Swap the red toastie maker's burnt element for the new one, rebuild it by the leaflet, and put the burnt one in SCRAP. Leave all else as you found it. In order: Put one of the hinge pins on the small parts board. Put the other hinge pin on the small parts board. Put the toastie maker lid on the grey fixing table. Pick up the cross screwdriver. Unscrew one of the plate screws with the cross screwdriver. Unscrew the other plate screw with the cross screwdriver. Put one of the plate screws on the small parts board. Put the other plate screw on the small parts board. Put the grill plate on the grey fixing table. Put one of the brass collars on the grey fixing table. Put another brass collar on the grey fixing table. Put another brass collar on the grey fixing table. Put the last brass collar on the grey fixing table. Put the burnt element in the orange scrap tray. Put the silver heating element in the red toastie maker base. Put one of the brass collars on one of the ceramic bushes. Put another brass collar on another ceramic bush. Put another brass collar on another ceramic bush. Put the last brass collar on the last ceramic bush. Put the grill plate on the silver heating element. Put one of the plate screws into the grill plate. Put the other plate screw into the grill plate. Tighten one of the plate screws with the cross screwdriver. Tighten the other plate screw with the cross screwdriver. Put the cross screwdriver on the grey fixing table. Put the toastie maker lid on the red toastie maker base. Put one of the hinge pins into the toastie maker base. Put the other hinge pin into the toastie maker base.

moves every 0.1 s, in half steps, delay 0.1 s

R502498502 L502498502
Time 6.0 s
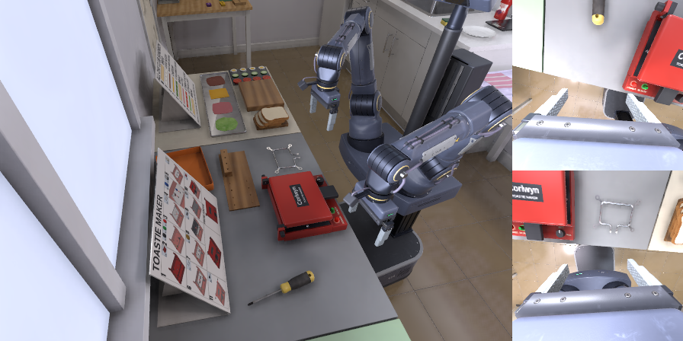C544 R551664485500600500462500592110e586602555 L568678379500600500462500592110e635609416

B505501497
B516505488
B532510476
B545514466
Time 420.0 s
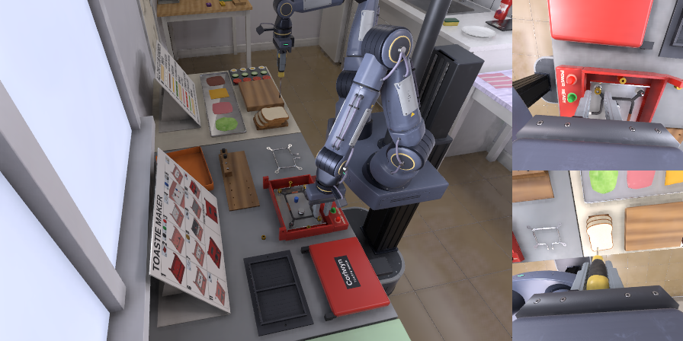C544 R517648555500600500479500598029e593578569 L545705410500600501402501478024e572578437

L502510500498500500500
L502510498
L502510500
L502512500
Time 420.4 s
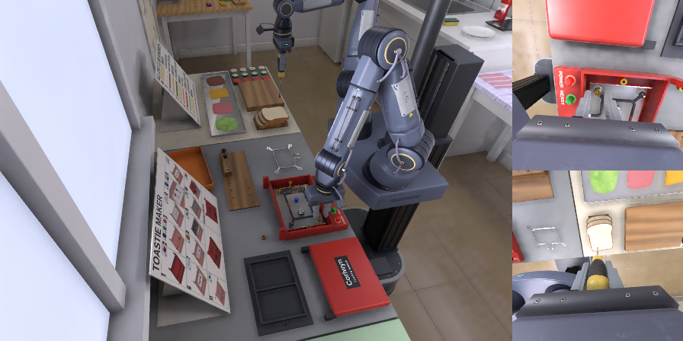C544 R517648555500600500479500598029e593578569 L545707410501600500402501478024e570579437

L502512500
L502510498
L502508498
L500506498
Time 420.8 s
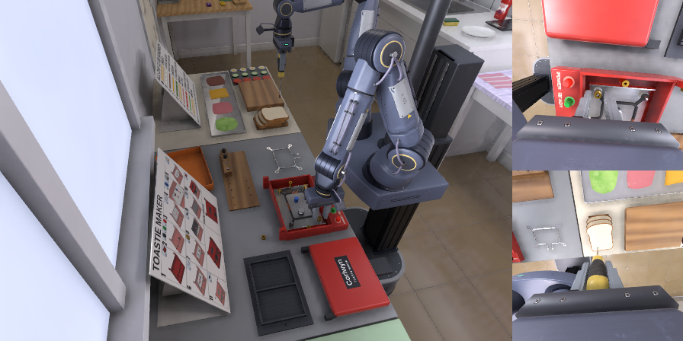C544 R517648555500600500479500598029e593578569 L545710410501600500402501478024e568580436

L502504500
hold
hold
hold
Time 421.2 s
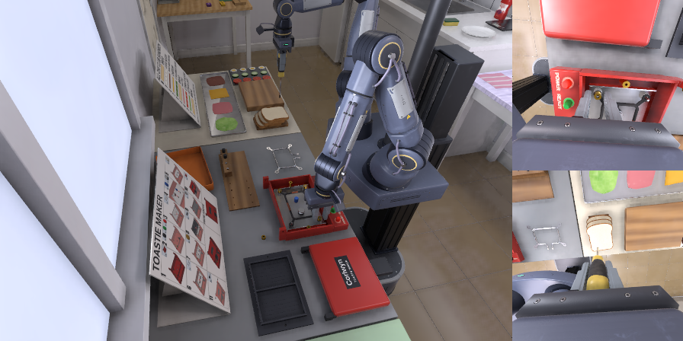C544 R517648555500600500479500598029e593578569 L545710410501600500402501478024e567581435

L500498500500500500476
hold
hold
L502500498
hold
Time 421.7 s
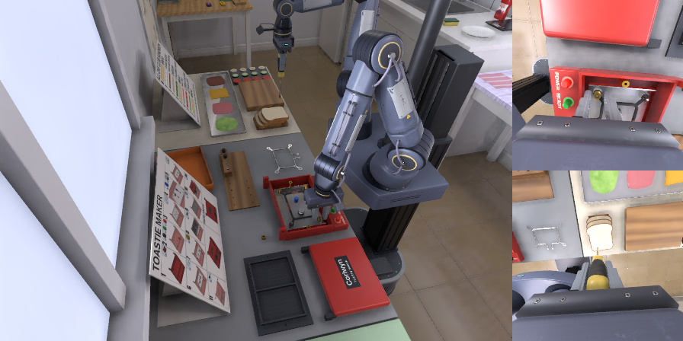C544 R517648555500600500479500598029e593578569 L545710410501600500402501478014e567581436

L502500498
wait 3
L502498498
hold
L500494498
L500492498
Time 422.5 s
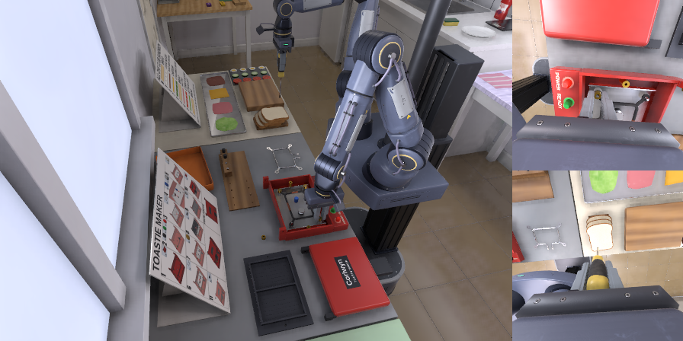C544 R517648555500600500479500598029e593578569 L545710410501600500402501478013e567581436

L500490498
L500490498500500502500
L500490498
L500490498
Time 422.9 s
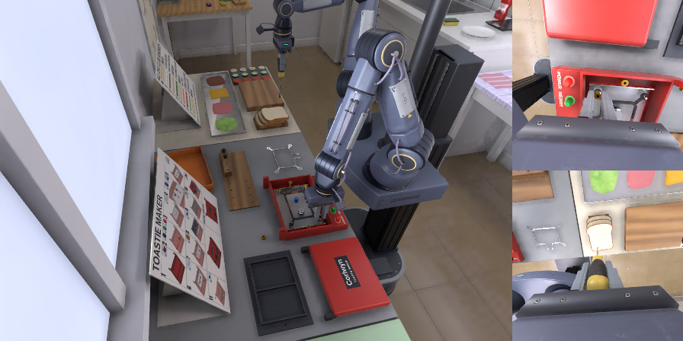C544 R517648555500600500479500598029e593578569 L545708410500600500402500478013e569580436

L502492500
L502492500
L502494500
L502496500
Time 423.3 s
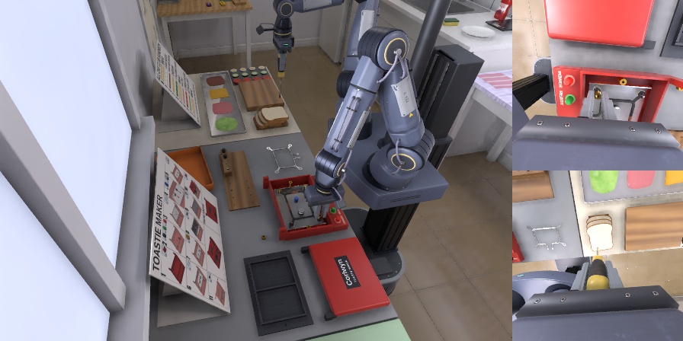C544 R517648555500600500479500598029e593578569 L545706410500600500402500478013e570579437

L502498500
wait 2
L502490498
L502478498
L504460501
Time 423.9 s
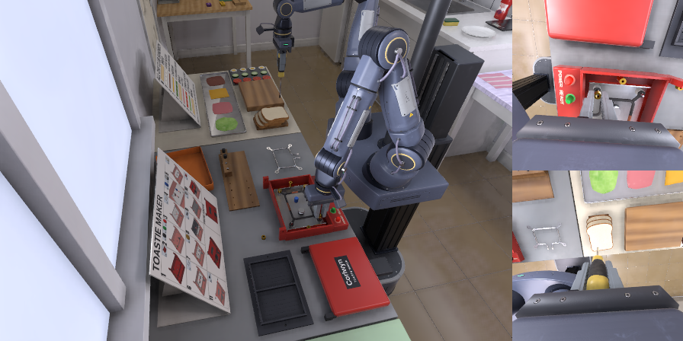C544 R517648555500600500479500598029e593578569 L544705410500600500402500478013e572578438

L498446500
L478442497
L452448493
L433468491
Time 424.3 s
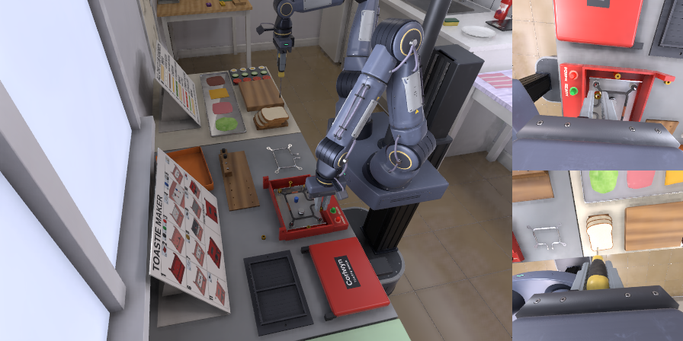C544 R517648555500600500479500598029e593578569 L542695410500600500402500478013e579575442

L420490491
L417500490
L417498488
L419498489
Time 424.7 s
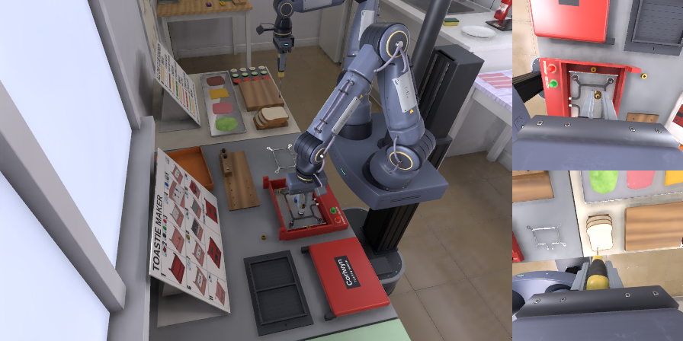C544 R517648555500600500479500598029e593578569 L525692408501600500402501478013e569580444

L419500491
L419502491
L420504491e443540500
L424520492e442546498
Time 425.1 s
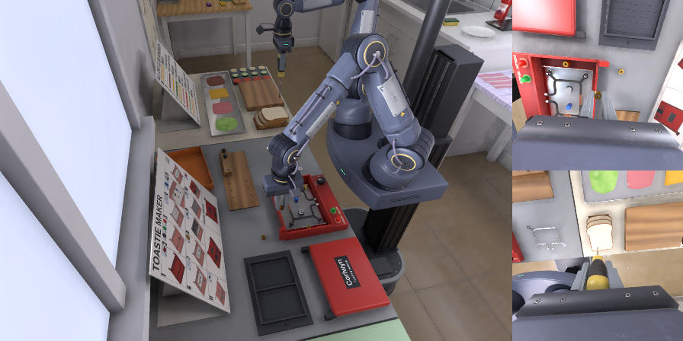C544 R517648555500600500479500598029e593578569 L508692406501600500402501478013e557588443

L439538491e442550494
L467558493
L488570496
L500574498
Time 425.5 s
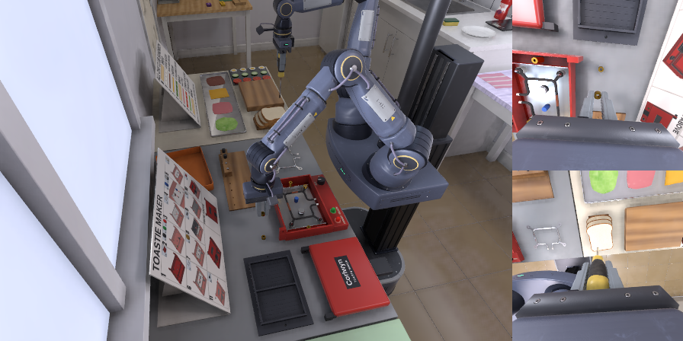C544 R517648555500600500479500598029e593578569 L497701405501600500402501478013e547597442

L500568498
L500550500
L500530500
hold
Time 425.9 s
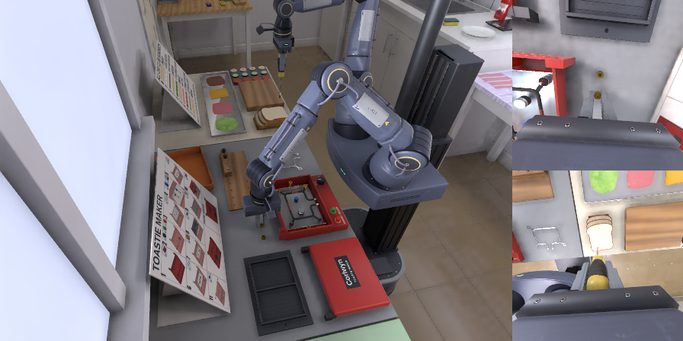C544 R517648555500600500479500598029e593578569 L497714405500600500402500478013e542603440

L502504498
hold
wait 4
L502502500
L502504498
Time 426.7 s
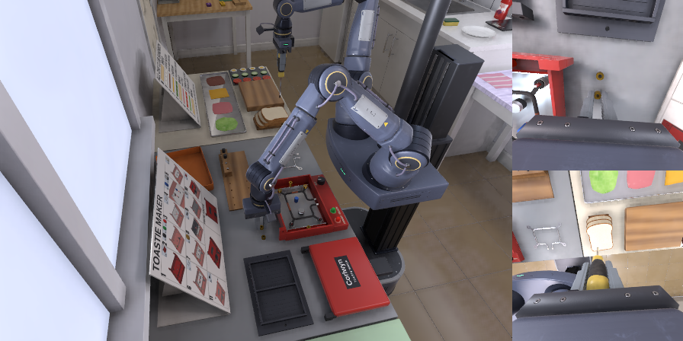C544 R517648555500600500479500598029e593578569 L497715405500600500402500478013e542603440

L502506498
L502506498502500500500
L502506500
L502498498500500500500
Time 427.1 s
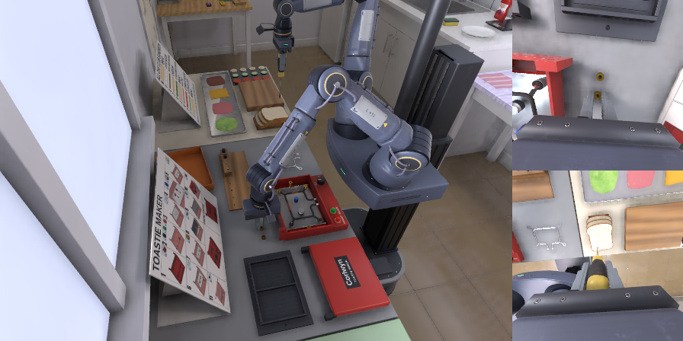C544 R517648555500600500479500598029e593578569 L497716405500600500402500478013e542604440

hold
hold
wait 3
L502500500500500500514
L502500500500500500511
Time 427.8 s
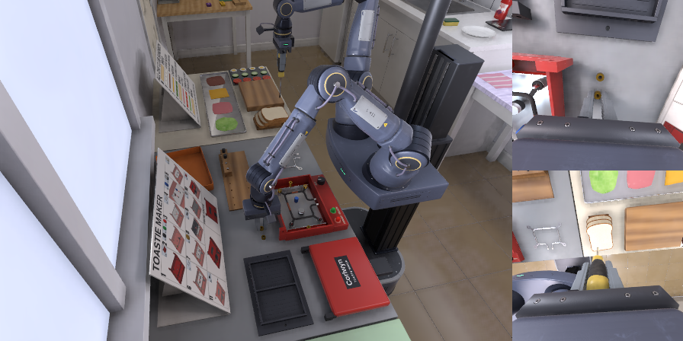C544 R517648555500600500479500598029e593578569 L497716405501600500402501478013e542604440

hold
hold
hold
hold
L502490498
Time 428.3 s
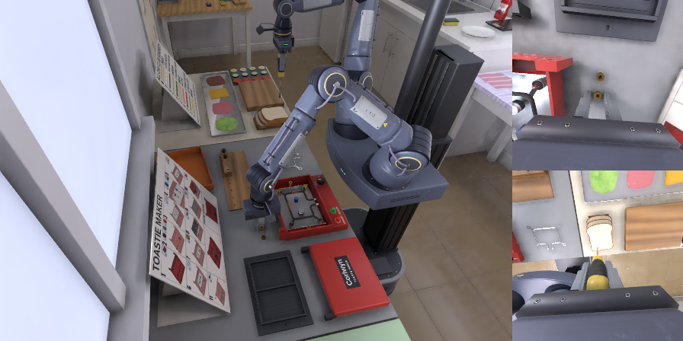C544 R517648555500600500479500598029e593578569 L497716405501600500402501478024e542604440

L504480499
L504464499
L502448500
L500434500
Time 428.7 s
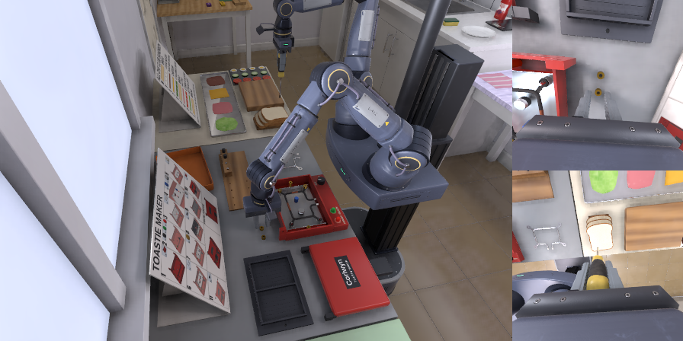C544 R517648555500600500479500598029e593578569 L497710405501600500402501478024e545600441

L502426502
L507424509
L513430522
L523454541
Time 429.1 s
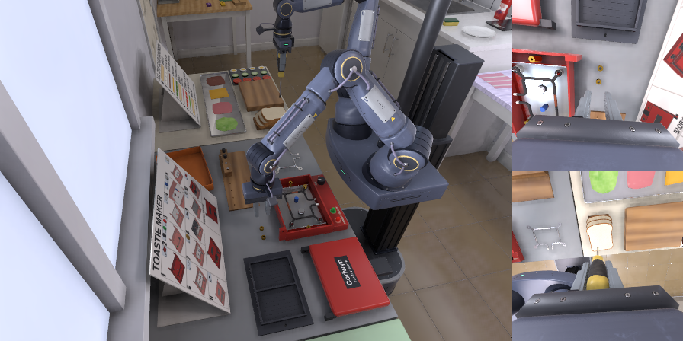C544 R517648555500600500479500598029e593578569 L498695407500600500402500478024e552592443

L528476558
L535492569
L535496569
L534498571
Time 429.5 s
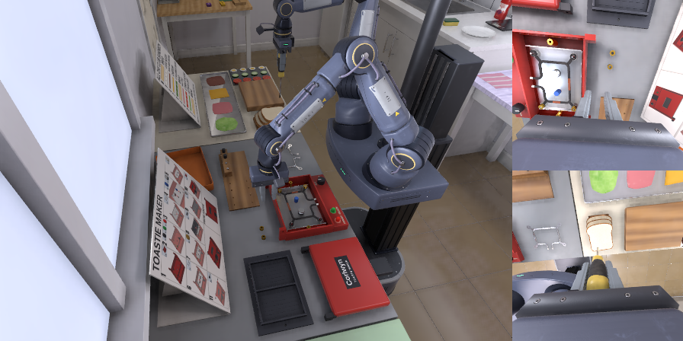C544 R517648555500600500479500598029e593578569 L504692420500600500402500478024e560587450

L534498571e534488545
L535498569e536490543
L535500569e535492541
L530516561e522500533
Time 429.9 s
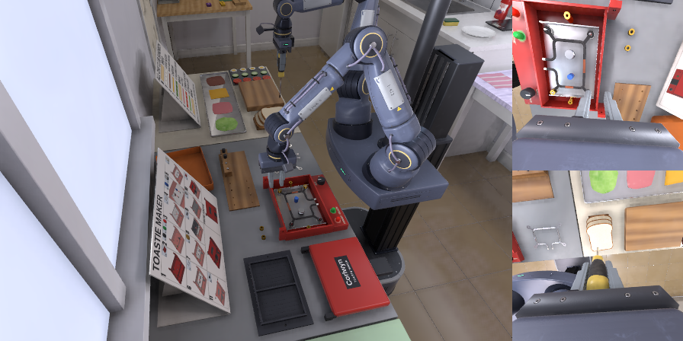C544 R517648555500600500479500598029e593578569 L511692434500600500402500478024e567585459

L525534550e506508527
L515550526e486516516
L507552511e473520506
L504542501e474516500
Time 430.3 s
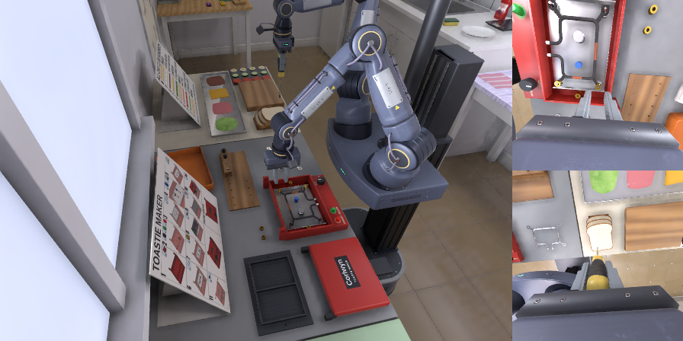C544 R517648555500600500479500598029e593578569 L514701442501600500402501478024e566588463

L502524498e484510500
L502510498e492506499
Le498502500
hold
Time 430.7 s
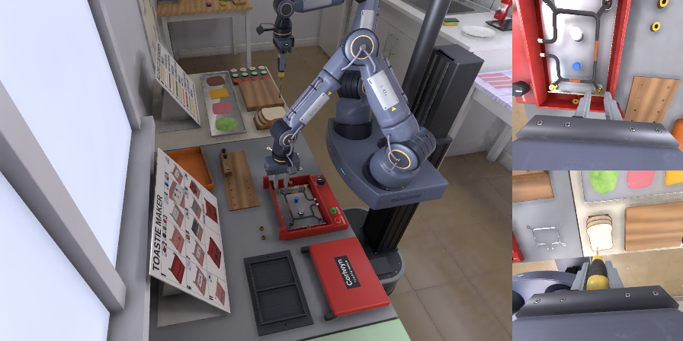C544 R517648555500600500479500598029e593578569 L514705442501600500402501478024e563589463

hold
L502500498
hold
L500504500
L500506500
L500510498
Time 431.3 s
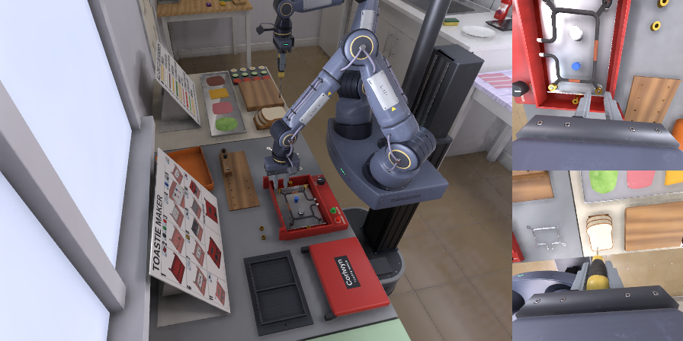C544 R517648555500600500479500598029e593578569 L514705442501600500402501478024e563590463

L501512496
L500512498
L500510500
L502510500
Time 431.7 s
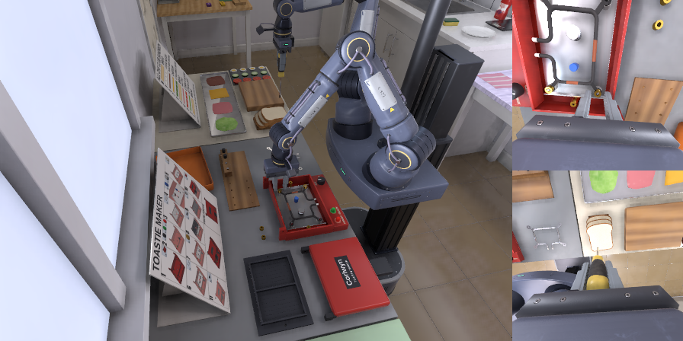C544 R517648555500600500479500598029e593578569 L513708442501600500402501478024e561591463

L502510498
L502510498
L502508498
L503506496
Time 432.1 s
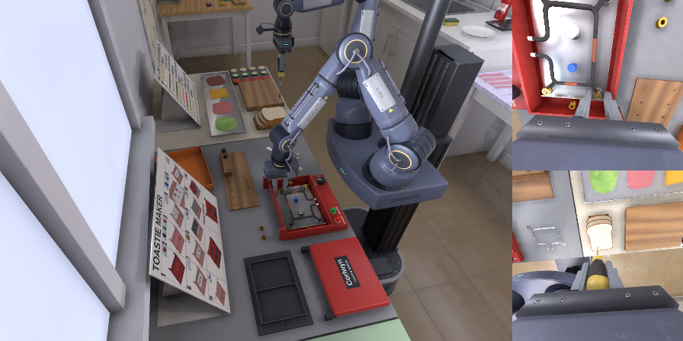C544 R517648555500600500479500598029e593578569 L513710442501600500402501478024e560592463

hold
L502500498
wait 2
L502498498502500500476
hold
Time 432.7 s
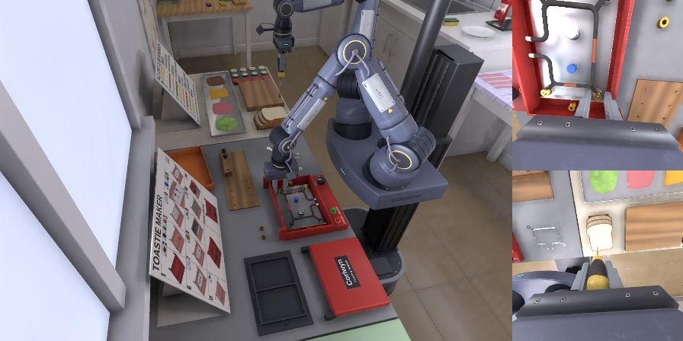C544 R517648555500600500479500598029e593578569 L513711441501600500402501478024e559592463

hold
hold
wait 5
L502498500
L502496500
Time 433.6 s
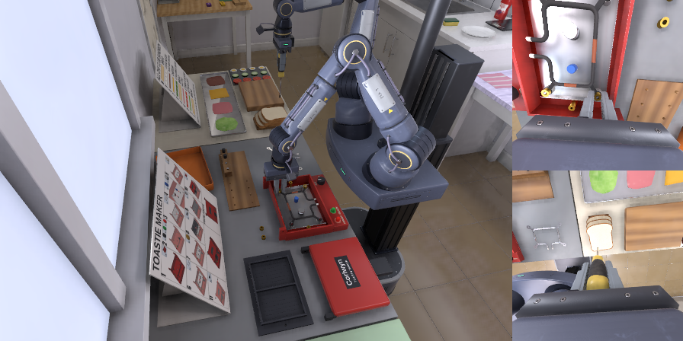C544 R517648555500600500479500598029e593578569 L513710441501600501402501478013e559592462

L502494500
L502492498
L500490498
L500488498
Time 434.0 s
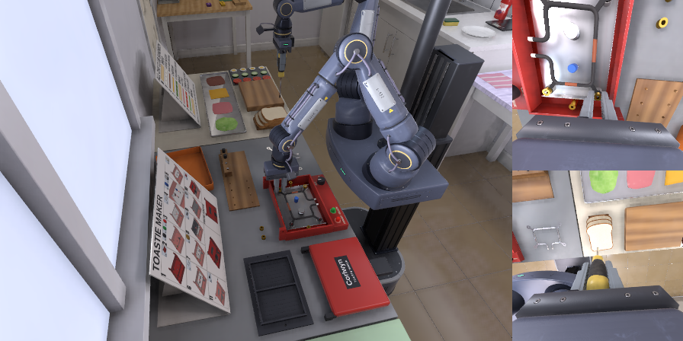C544 R517648555500600500479500598029e593578569 L513709441501600501402501478013e560591462

L502488500
L502490500
L502492498
L502492498
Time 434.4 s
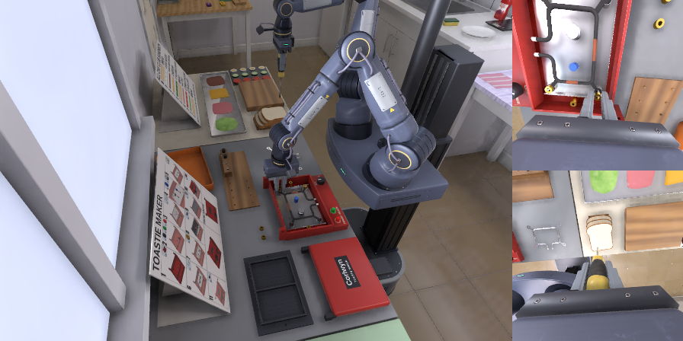C544 R517648555500600500479500598029e593578569 L513707442501600501402501478013e561591462

L502492498
hold
L502498498
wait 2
L502492498
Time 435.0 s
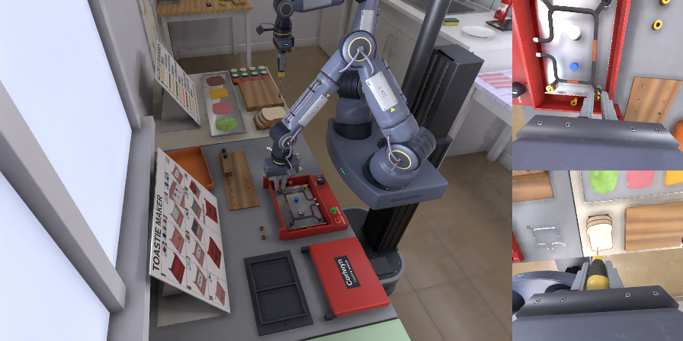C544 R517648555500600500479500598029e593578569 L513706441501600501402501478013e562590462

L502480498
L504462501498500502500
L502450498
L492444483
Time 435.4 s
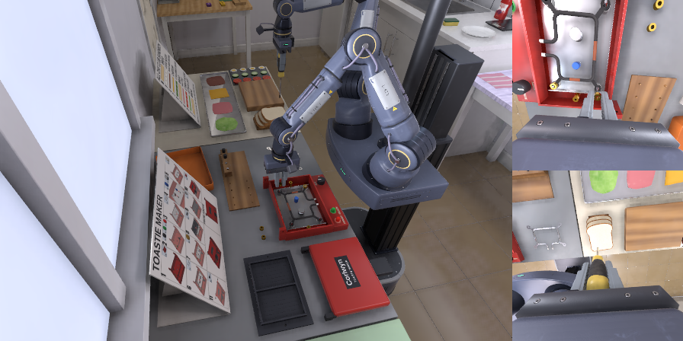C544 R517648555500600500479500598029e593578569 L514700442500600500402500478013e566587463

L479446465
L469466447
L462484438
L461496432
